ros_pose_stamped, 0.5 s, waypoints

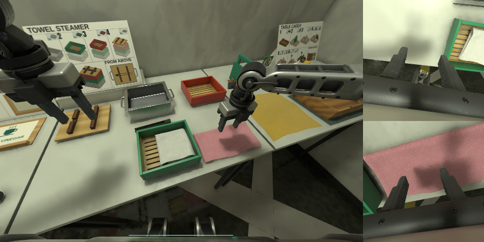R 415 -184 83, 0 0 -100, 28 -96 0, 56. L 330 265 232, 0 0 -100, 22 -98 0, 55. Base. Head 0 49. Camera 118 0 455, 66 0 -75, 0 -100 0
right_pose: {position: {x: 0.4148, y: -0.1837, z: 0.0825}, orientation: {x: -0.990, y: -0.143, z: 0.002, w: 0.002}}
right_gripper: {position: 0.0557}
left_pose: {position: {x: 0.3301, y: 0.2649, z: 0.2317}, orientation: {x: 0.994, y: 0.109, z: 0.000, w: 0.001}}
left_gripper: {position: 0.0550}
base: {forward: 0.0000, left: 0.0000, turn_left: 0.000}
head: {pan: -0.001, tilt: 0.851}

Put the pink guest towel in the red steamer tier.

right_pose: {position: {x: 0.4055, y: -0.1853, z: 0.0197}, orientation: {x: -0.990, y: -0.138, z: 0.002, w: 0.001}}
left_pose: {position: {x: 0.3300, y: 0.2647, z: 0.2318}, orientation: {x: 0.994, y: 0.109, z: 0.000, w: 0.001}}
